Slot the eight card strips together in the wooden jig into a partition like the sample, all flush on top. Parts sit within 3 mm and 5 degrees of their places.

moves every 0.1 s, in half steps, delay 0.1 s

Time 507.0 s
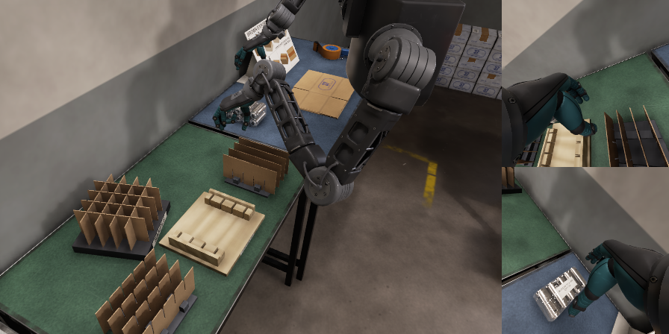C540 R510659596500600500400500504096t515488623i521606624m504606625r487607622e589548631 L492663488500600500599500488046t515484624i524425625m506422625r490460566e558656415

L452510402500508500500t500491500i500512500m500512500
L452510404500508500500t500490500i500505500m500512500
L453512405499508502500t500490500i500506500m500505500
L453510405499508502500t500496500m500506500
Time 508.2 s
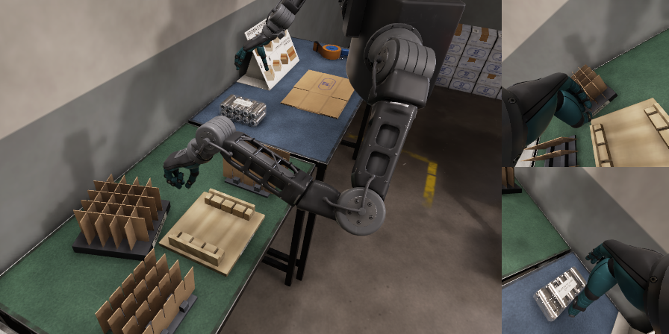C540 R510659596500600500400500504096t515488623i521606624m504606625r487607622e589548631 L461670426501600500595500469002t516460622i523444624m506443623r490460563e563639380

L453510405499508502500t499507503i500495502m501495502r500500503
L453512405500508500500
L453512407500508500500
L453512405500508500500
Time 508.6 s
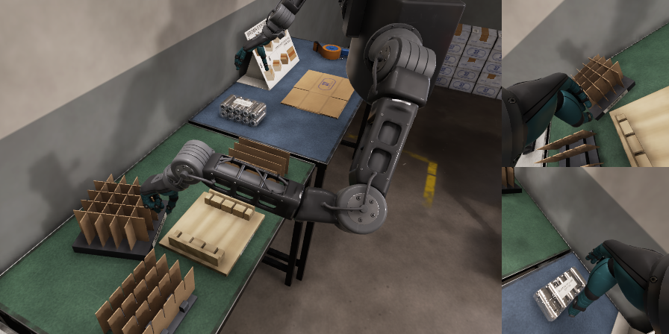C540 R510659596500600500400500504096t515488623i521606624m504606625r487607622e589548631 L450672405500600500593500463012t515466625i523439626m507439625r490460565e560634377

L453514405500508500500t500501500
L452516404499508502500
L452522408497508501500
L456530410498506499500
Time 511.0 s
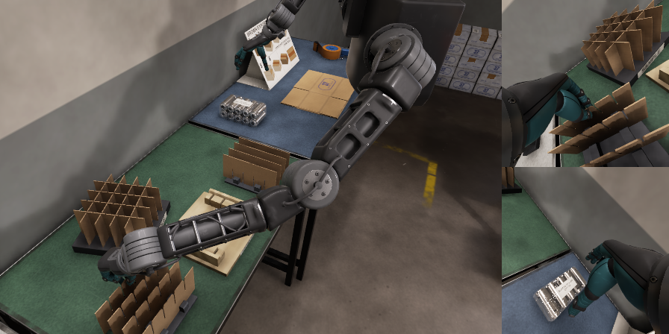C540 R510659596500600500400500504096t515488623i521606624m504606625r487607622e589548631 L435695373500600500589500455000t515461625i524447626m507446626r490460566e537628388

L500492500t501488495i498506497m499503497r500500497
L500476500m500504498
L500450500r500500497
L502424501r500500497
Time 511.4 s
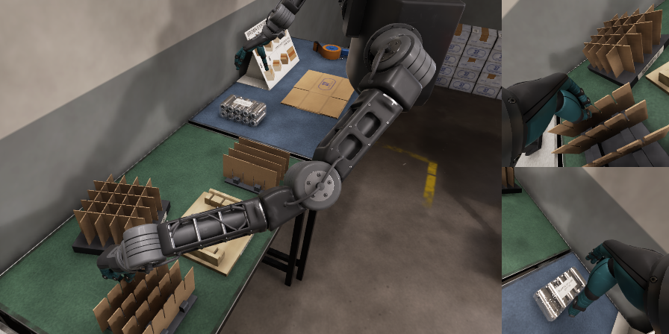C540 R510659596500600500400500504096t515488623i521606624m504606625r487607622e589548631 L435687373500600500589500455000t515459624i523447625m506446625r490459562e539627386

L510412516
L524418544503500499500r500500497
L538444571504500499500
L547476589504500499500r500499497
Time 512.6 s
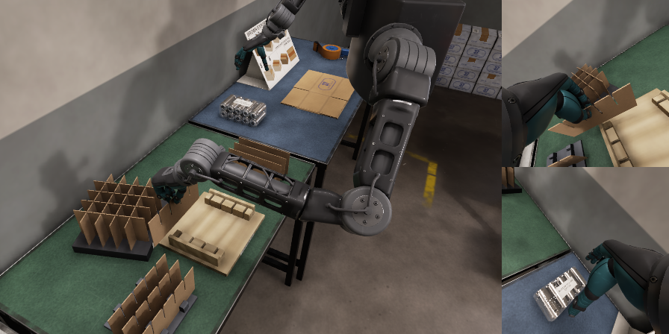C540 R510659596500600500400500504096t515488623i521606624m504606625r487607622e589548631 L461672425499600507590504456000t515459624i523447625m506446625r490458556e565638378

L541514585504502499500
L529526560
L517528533
L506522513
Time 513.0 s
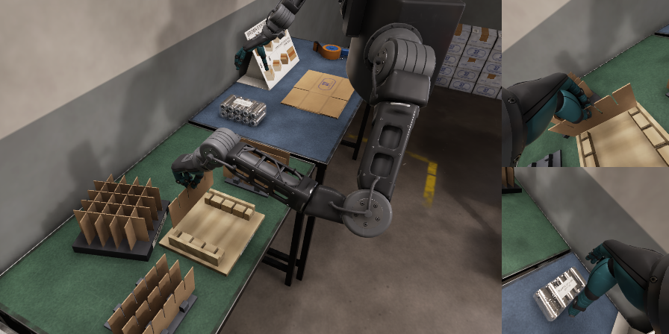C540 R510659596500600500400500504096t515488623i521606624m504606625r487607622e589548631 L468677439499600509589505455000t515459624i523447625m506446625r490458556e568642382

L499514502
hold
L500502500
hold
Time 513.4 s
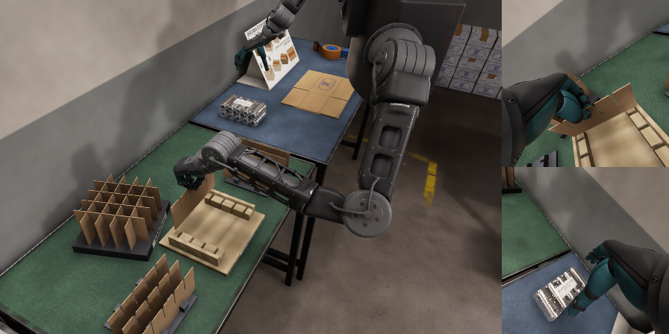C540 R510659596500600500400500504096t515488623i521606624m504606625r487607622e589548631 L468679440499600509589505455000t515459624i523447625m506446625r490458556e569642382

hold
L500502500500498500500
L501508498501494498500
L501516498501492498500
L499524497499494497500
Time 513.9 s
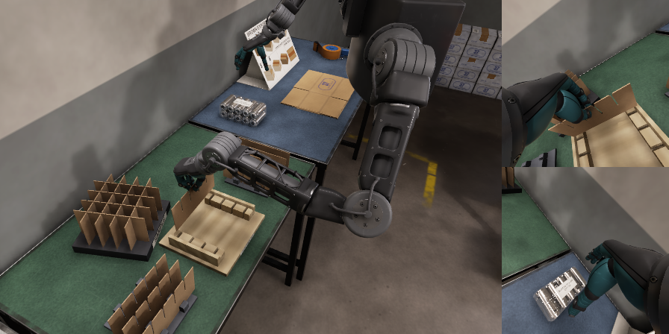C540 R510659596500600500400500504096t515488623i521606624m504606625r487607622e589548631 L468681439500600510591504458000t515459624i523447625m506446625r490458556e569643383

L500528500
L500524500
L499522497
L497516495
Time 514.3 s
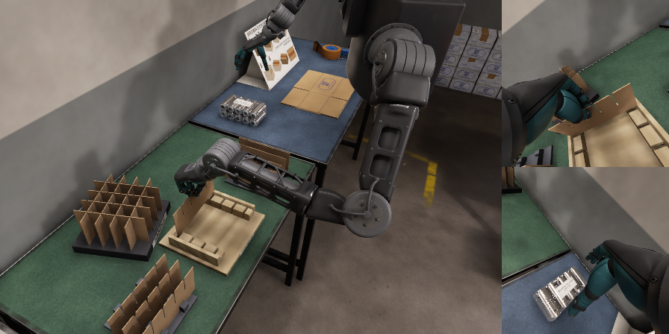C540 R510659596500600500400500504096t515488623i521606624m504606625r487607622e589548631 L468686439501600509591503459000t515459624i523447625m506446625r490458556e570644384

L496510492
L499510497495498503500
L503514505492498506500
L506522513492500506500
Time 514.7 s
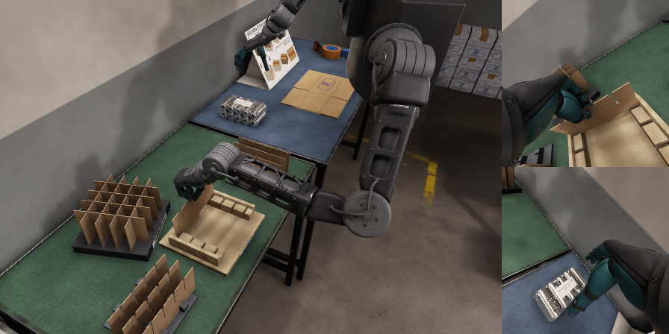C540 R510659596500600500400500504096t515488623i521606624m504606625r487607622e589548631 L467689439499600506592504460000t515459624i523447625m506446625r490458556e570645385

L505526510492500504500
L502524507493500502500
L501520504
L501512503
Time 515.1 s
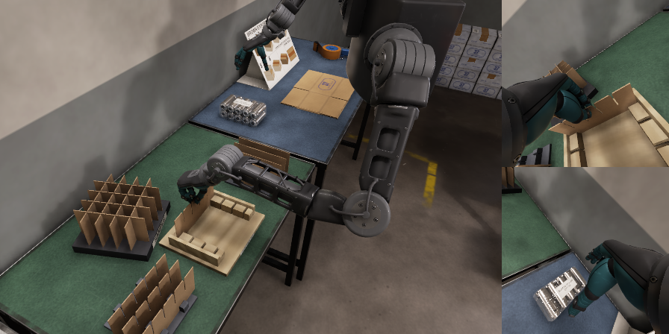C540 R510659596500600500400500504096t515488623i521606624m504606625r487607622e589548631 L468694440497600502591503460000t515459624i523447625m506446625r490458556e571647387

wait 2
Lt501495498i499503499m500502499
L500500500t500499500i500501500m500501500
Lt500502500i500498500m500498500
Lt500504500i500496500m500495500
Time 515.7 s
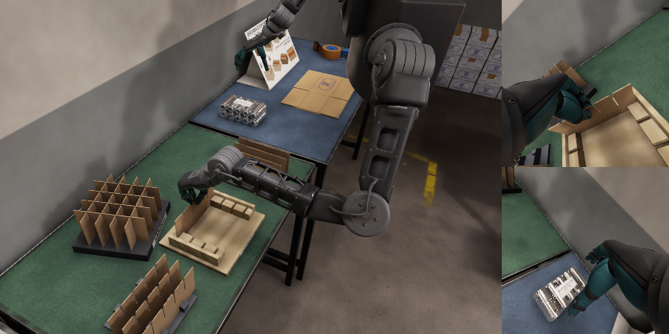C540 R510659596500600500400500504096t515488623i521606624m504606625r487607622e589548631 L468694440497600502591503460000t515461624i523446625m507445625r490458556e571647387

Lt500506500i500492500m500493500r500501502
Lt500506500r500501505
Li500496500m500498500r500502506
Lr500501506
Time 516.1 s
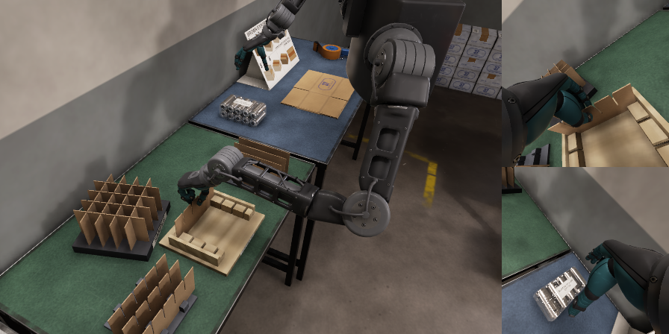C540 R510659596500600500400500504096t515488623i521606624m504606625r487607622e589548631 L468694440497600501591503460013t515467624i523439625m507439625r490459561e571647387

Lr500501505
Lr500500503
hold
hold
L500482500
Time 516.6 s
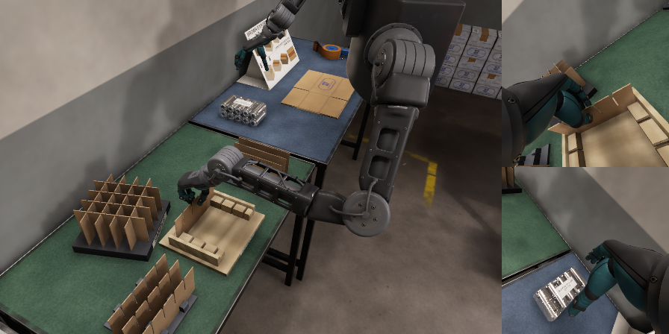C540 R510659596500600500400500504096t515488623i521606624m504606625r487607622e589548631 L468694440497600502591503460014t515467624i523439625m507439625r490460566e571647387

L499462496
L492442479
L486434460
L478450434498502499500
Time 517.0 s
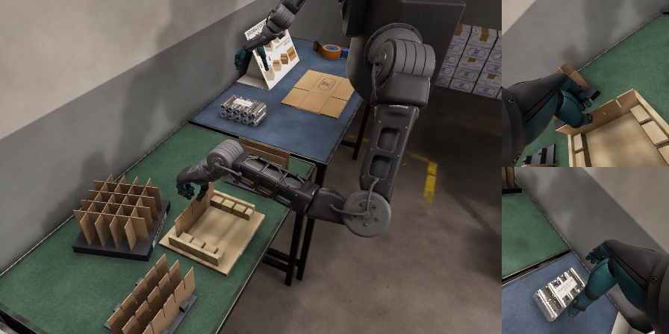C540 R510659596500600500400500504096t515488623i521606624m504606625r487607622e589548631 L467685437497600501591504460014t515467624i523439625m507439625r490460566e570643383

L469474414
L466490405501502498500
L466500405501502498500
L466502405499502497500
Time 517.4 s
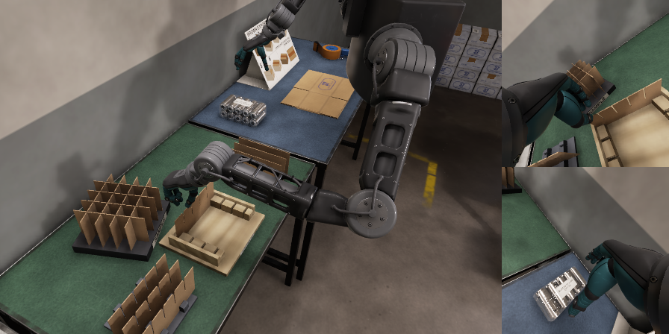C540 R510659596500600500400500504096t515488623i521606624m504606625r487607622e589548631 L461679419498600501591503458014t515467624i523439625m507439625r490460566e567636376

L466502405
L466500405500502500500
L465502407500502500500
L465502407498502499500
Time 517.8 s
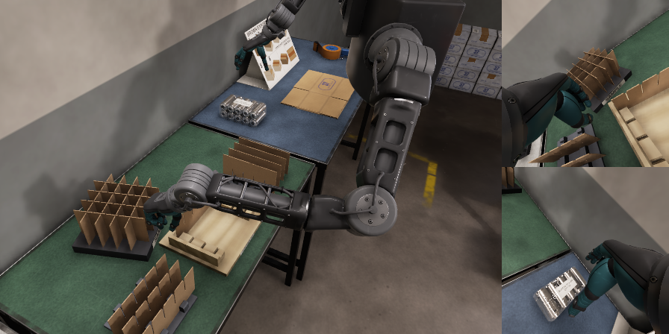C540 R510659596500600500400500504096t515488623i521606624m504606625r487607622e589548631 L453680398499600501590502457014t515467624i523439625m507439625r490460566e563632374

L467504407
L468506405498502499500
L471510410499502497500
L476518433
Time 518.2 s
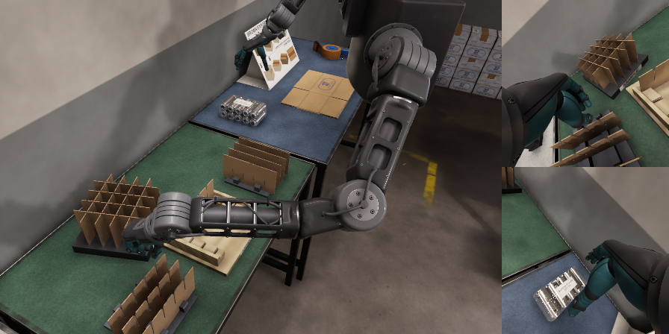C540 R510659596500600500400500504096t515488623i521606624m504606625r487607622e589548631 L446681378500600500589501455014t515467624i523439625m507439625r490460566e554629376

L483526455
L493524477
L496516492
hold
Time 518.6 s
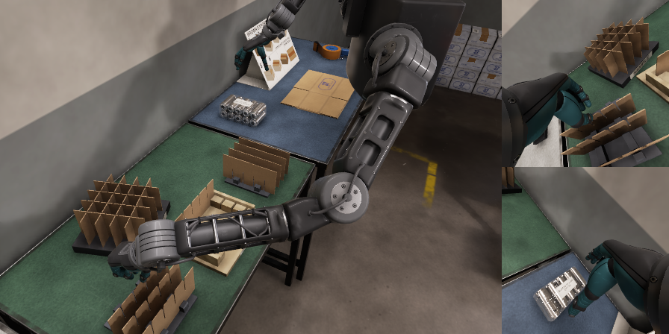C540 R510659596500600500400500504096t515488623i521606624m504606625r487607622e589548631 L443685369500600501589500455014t515467624i523439625m507439625r490460566e549628378

L500504500
hold
hold
L498510499
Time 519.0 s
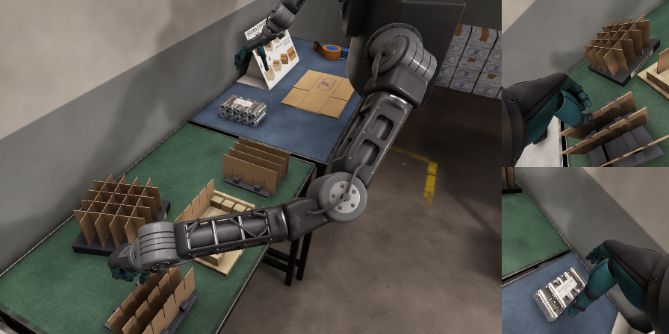C540 R510659596500600500400500504096t515488623i521606624m504606625r487607622e589548631 L443686369500600500589500455014t515467624i523439625m507439625r490460566e549628378

L499522497
L498534499
L498538499t500496500i500504500m500504500
L498530499
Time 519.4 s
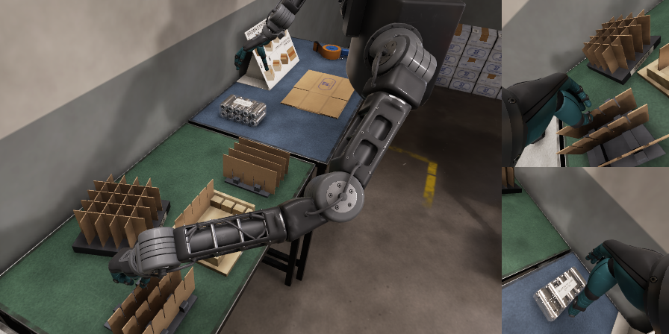C540 R510659596500600500400500504096t515488623i521606624m504606625r487607622e589548631 L443693369500600500589500455012t515467624i523440625m507440625r490460566e547629381

L498518499t500496500i500505500m500504500
Lt500496500i500505500m500504500
Lt500496500i500505500m500504500
Lt500496500i500505500m500504500
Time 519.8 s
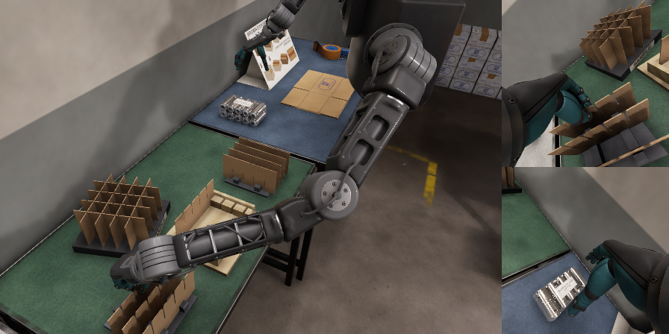C540 R510659596500600500400500504096t515488623i521606624m504606625r487607622e589548631 L443695369500600500589500455002t515462624i523445626m507445625r490460566e546630382

Lm500504500
Lt500496499i500502499m499501500
L500496500t501491497i499503498m499502498r500500498
L500488500t501488495i499504497m499503497r500500497
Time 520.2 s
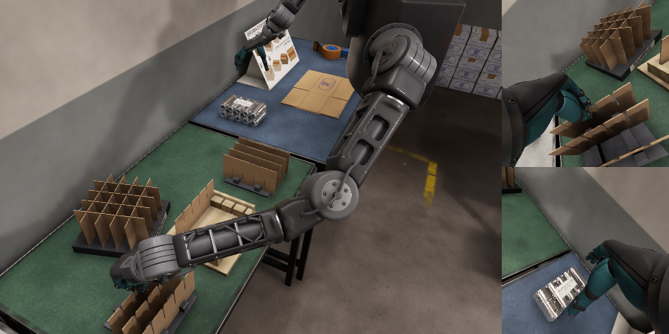C540 R510659596500600500400500504096t515488623i521606624m504606625r487607622e589548631 L443695369500600500589500455000t515461625i524447626m506447625r490460566e546630382

L500476500r500500497
L501466498i498507498m500506498r500500497
L501454498t501490497r500500497
L501442503r500500497
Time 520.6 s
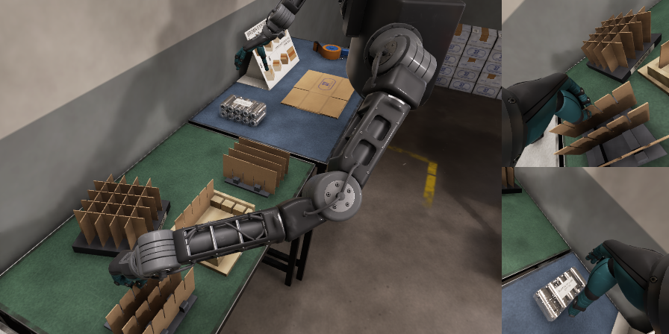C540 R510659596500600500400500504096t515488623i521606624m504606625r487607622e589548631 L443688369500600500589500455000t515460624i523448625m506447625r490460561e548628379

L506432513
L514432528t502488496i499505498m499504498r500499497
L527448553502500501500
L538468576504500499500
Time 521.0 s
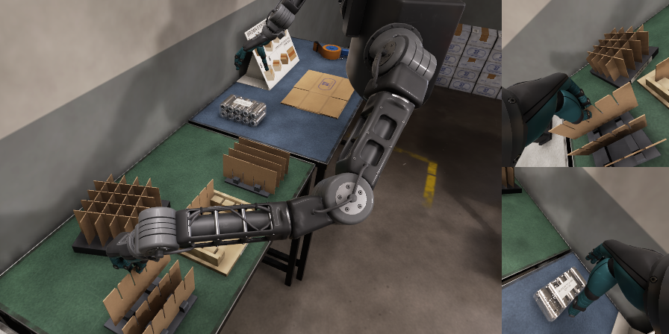C540 R510659596500600500400500504096t515488623i521606624m504606625r487607622e589548631 L445675373500600500589500455000t515460624i523448625m506447625r490459558e555627374

L545488588504500499500t501489496r500499499
L546496591506500500500
L548500592
L548500592504500499500i499506498r500499499
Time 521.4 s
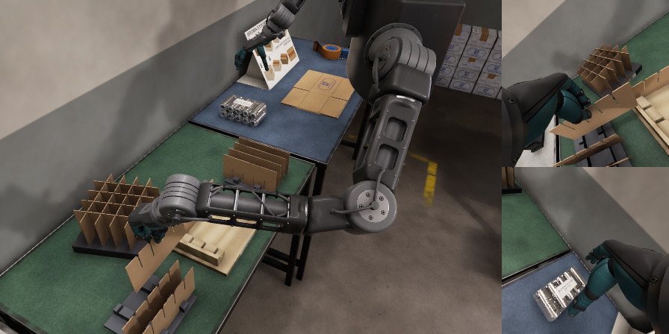C540 R510659596500600500400500504096t515488623i521606624m504606625r487607622e589548631 L454672392500600503590501456000t515460624i523448625m506447625r490458557e565629371

L548500592504500499500
L548498592506500500500
L548498592
L548500590504500499500
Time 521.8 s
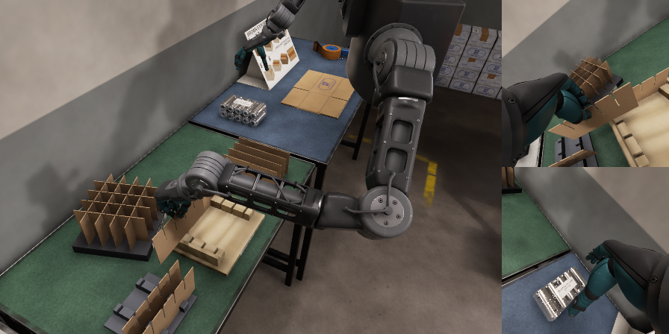C540 R510659596500600500400500504096t515488623i521606624m504606625r487607622e589548631 L466672415499600506590503456000t515460624i524448626m506447625r490457556e572632371

L548504592504502499500
L545510586504502499500
L533520566504500501500
L520528540
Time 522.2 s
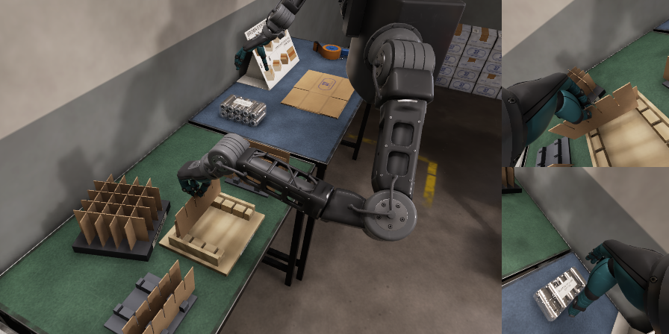C540 R510659596500600500400500504096t515488623i521606624m504606625r487607622e589548631 L475673431499600508589504455000t515460624i524448626m506447625r490457556e576636374

L509526518
L503518505
L500510500
hold
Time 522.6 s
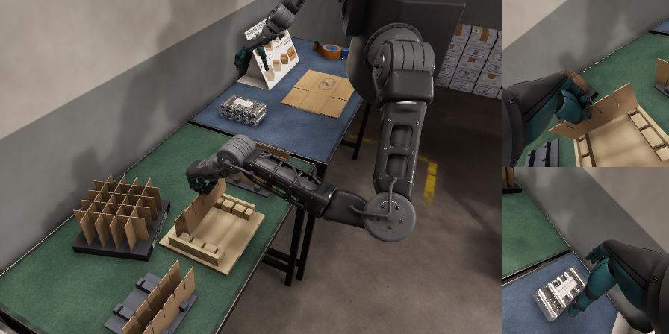C540 R510659596500600500400500504096t515488623i521606624m504606625r487607622e589548631 L477678435499600509590505456000t515460624i524448626m506447625r490457556e577638375

hold
hold
hold
L499510497504498501500
L499518496507494504500
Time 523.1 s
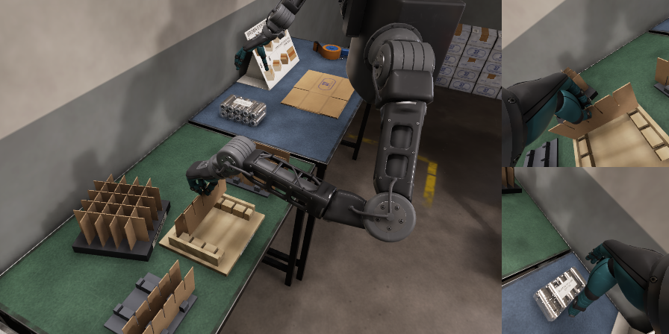C540 R510659596500600500400500504096t515488623i521606624m504606625r487607622e589548631 L476679435499599510590506456000t515460624i524448626m506447625r490457556e578638375

L503524499
L502528501
L498526499499500502500
L499522497
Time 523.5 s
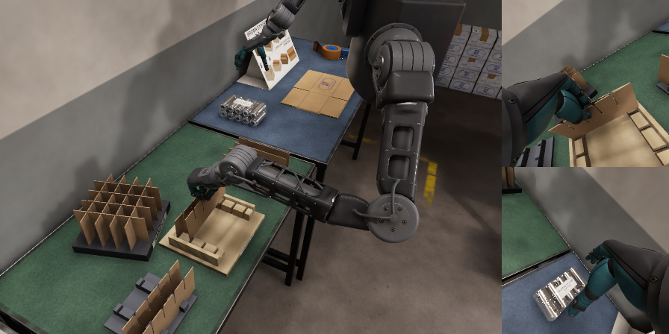C540 R510659596500600500400500504096t515488623i521606624m504606625r487607622e589548631 L476685434496599512590508458000t515460624i524448626m506447625r490457556e580640377

L497514495i498506497m500505497
L496510492
L499508497495500503500
L503514505492500504500
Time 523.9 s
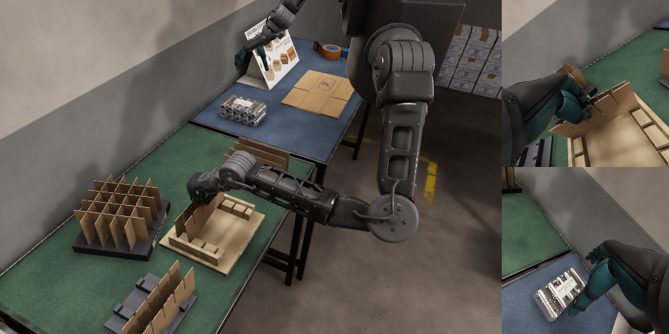C540 R510659596500600500400500504096t515488623i521606624m504606625r487607622e589548631 L476687433496599510590508458000t515460624i523448625m506447625r490457556e580640377

L505520510490500505500
L505526510492500504500
L506526508495500503500
L503522505
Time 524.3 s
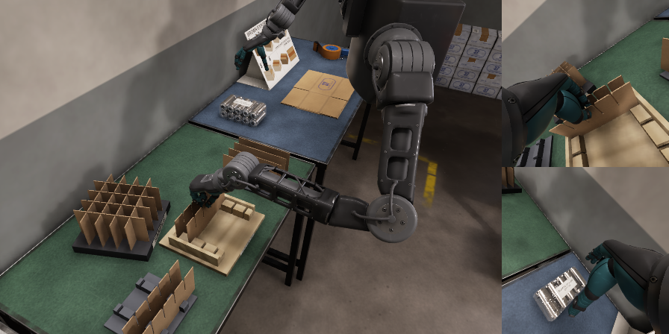C540 R510659596500600500400500504096t515488623i521606624m504606625r487607622e589548631 L477692435493600505590509458000t515460624i523448625m506447625r490457556e581643379

L501512503497500501500
hold
hold
Lt501492497i499505498m500504498
Lt500497499i500502499m500501499
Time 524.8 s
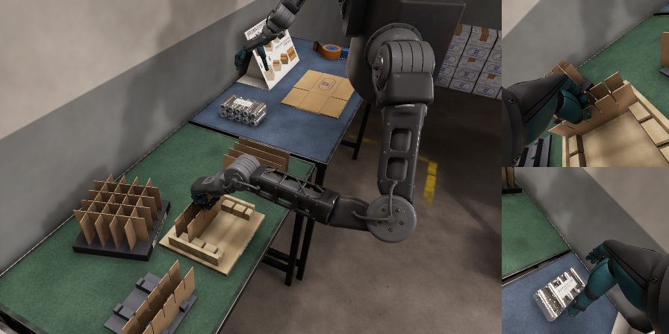C540 R510659596500600500400500504096t515488623i521606624m504606625r487607622e589548631 L477694435492600504590509457000t515460624i523448625m506447625r490457556e582643380

Lt500501500i500499500m500499500
Lt500503500i500497500m500497500
Lt500505500i500495500m500495500
Lt500507500i500493500m500493500r500502504
Lt500504500r500503506
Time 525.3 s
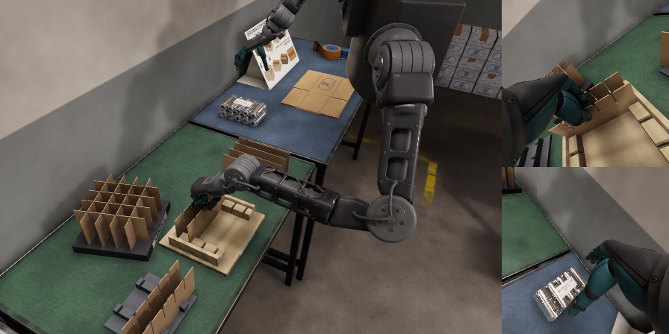C540 R510659596500600500400500504096t515488623i521606624m504606625r487607622e589548631 L477694435492600504590509457009t514465624i523442625m506442625r490458557e582643380

L500496500r500502508
L500480500
L497462497r500500504
L492440480
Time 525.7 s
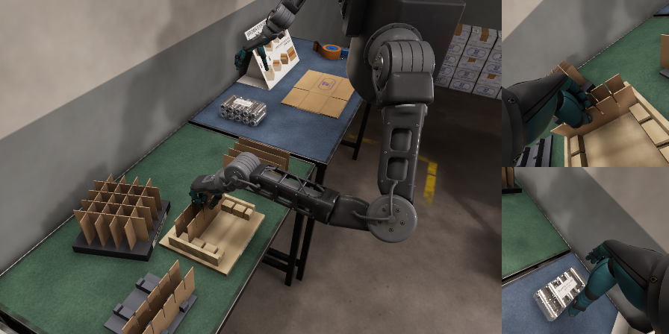C540 R510659596500600500400500504096t515488623i521606624m504606625r487607622e589548631 L477690435492600504590509457013t514467624i523439625m506439625r490460565e581642379

L484434459501500498500
L474452432499502497500e485466468
L467478413497502497500
L465494407
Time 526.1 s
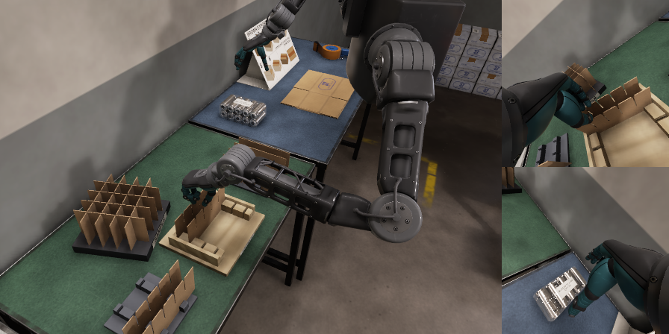C540 R510659596500600500400500504096t515488623i521606624m504606625r487607622e589548631 L472680422494600503590507457013t514467624i523439625m506439625r490460566e578635372

L465498402499500497500
L465500400499500496500
L465502402499500497500
L466502405499502497500
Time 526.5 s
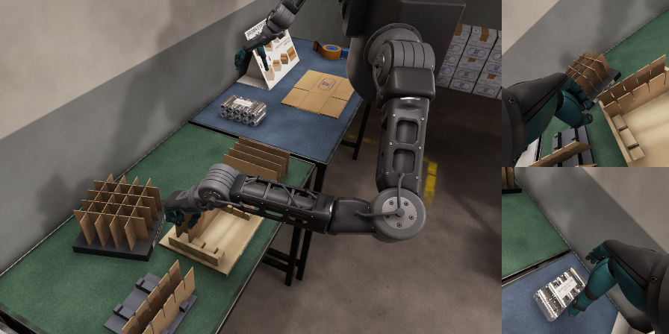C540 R510659596500600500400500504096t515488623i521606624m504606625r487607622e589548631 L464680401496600502590505456013t514467624i523439625m506439625r490460566e575629368

L466502405497502497500
L464502404497500497500
L466504405497500497500
L467506407
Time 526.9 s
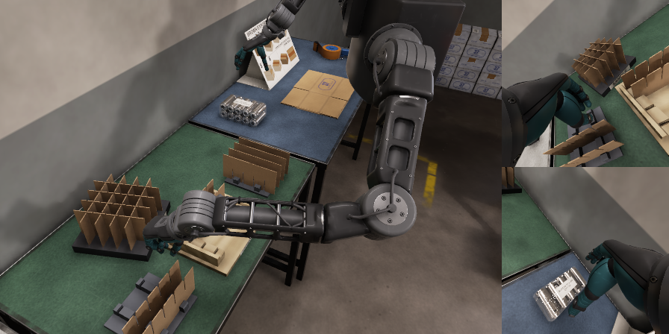C540 R510659596500600500400500504096t515488623i521606624m504606625r487607622e589548631 L457680380499600501589502455013t514467624i523439625m506439625r490460566e568627368

L467510413499500497500
L475520435499500497500
L484526459
L496524480
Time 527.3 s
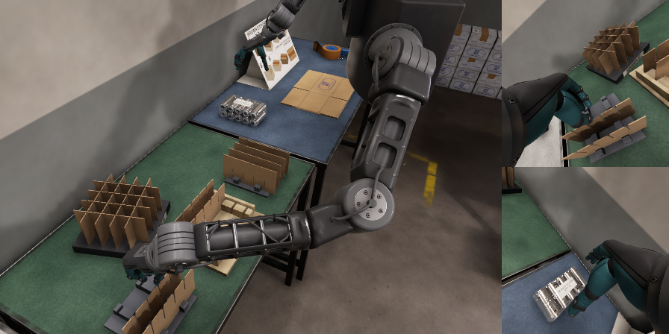C540 R510659596500600500400500504096t515488623i521606624m504606625r487607622e589548631 L452684365500600501589500455013t514467624i523439625m506439625r490460566e558627372

L500514494
L498506499
L498502499498500499500
L500500500
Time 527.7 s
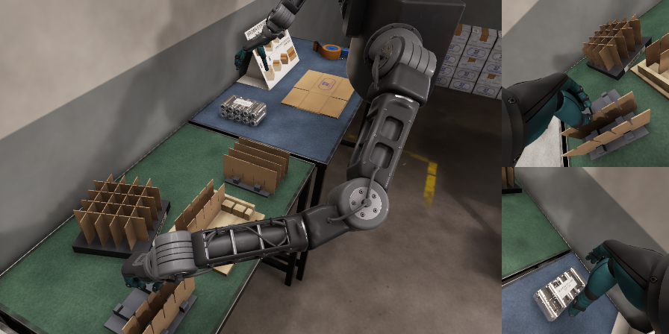C540 R510659596500600500400500504096t515488623i521606624m504606625r487607622e589548631 L452686364500600500589500455013t514467624i523439625m506439625r490460566e558627373

hold
L502504501
L500512500
L499524502
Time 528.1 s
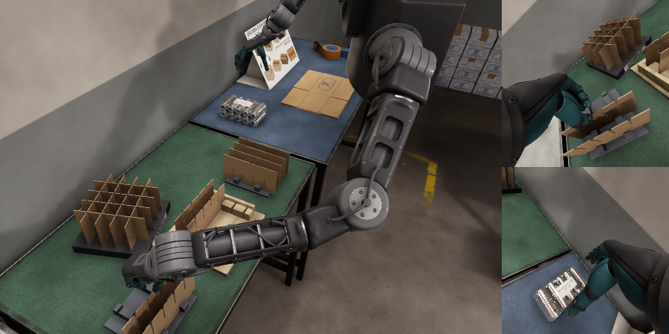C540 R510659596500600500400500504096t515488623i521606624m504606625r487607622e589548631 L452687364500600500589500455013t514467624i523439625m506439625r490460566e558628373

L499534502
L499538502t501496500i500504500m500504500
L500530500
L500518500t500496500i500505500m500504500
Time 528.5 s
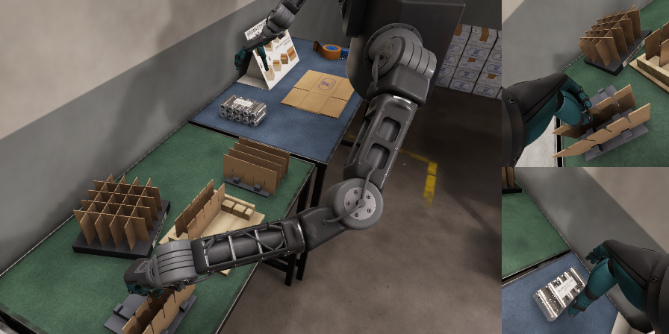C540 R510659596500600500400500504096t515488623i521606624m504606625r487607622e589548631 L452694365500600500589500455008t515465624i523442625m506442625r490460566e556630375

Lt500496500i500505500m500504500
Lt500496500i500505500m500504500
Lt500496500i500505500m500504500
Lt500499500i500501500m500504500
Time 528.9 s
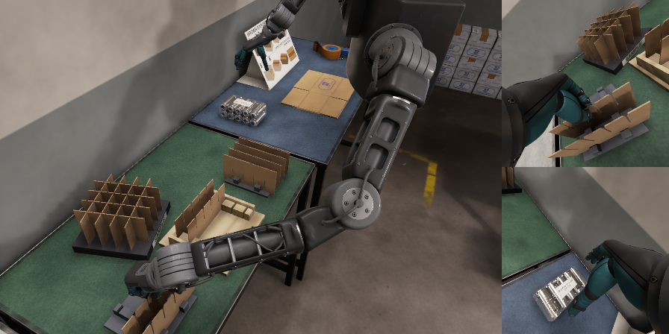C540 R510659596500600500400500504096t515488623i521606624m504606625r487607622e589548631 L452695364500600500589500455000t515461625i524447626m506446625r490460566e556630376

Lt500497499i500502499m500500499
L500494500t501492497i499503498m500501498r500500498
L500486500t501488496i499505498m500503498r500500497
L501474498r500500497
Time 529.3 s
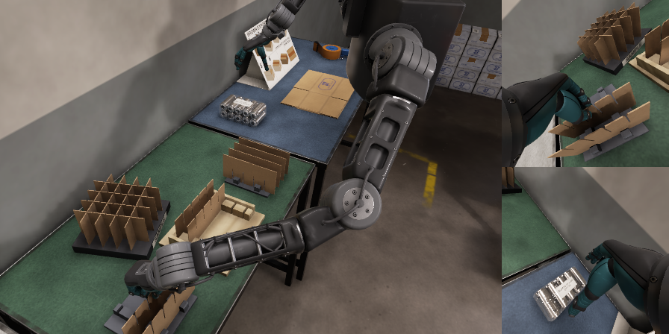C540 R510659596500600500400500504096t515488623i521606624m504606625r487607622e589548631 L452694365500600500589500455000t515460624i524447625m506446624r490460564e556630375

L500464500499502502500i498506498r500500497
L500452500i498507498m500505498r500500497
L501442503500500500500r500500497
L506432513
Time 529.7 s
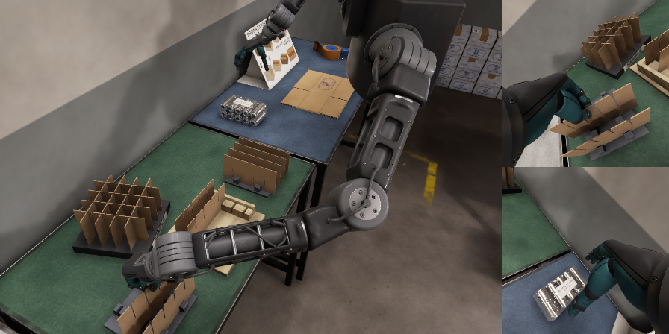C540 R510659596500600500400500504096t515488623i521606624m504606625r487607622e589548631 L452684365500600499589500455000t515460624i523448626m507447625r490460560e559627372

L516432528503500499500m499504498r500499497
L530448556504500499500
L540468578
L547488589504500499500r500499498
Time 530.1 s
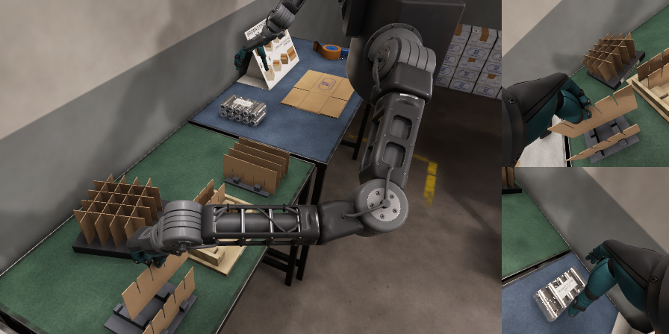C540 R510659596500600500400500504096t515488623i521606624m504606625r487607622e589548631 L458672376500600501589501455000t515460624i524448626m506447625r490459557e567624366

L548496590506500500500
L548500592506500500500
L548500592506500502500
L548502592
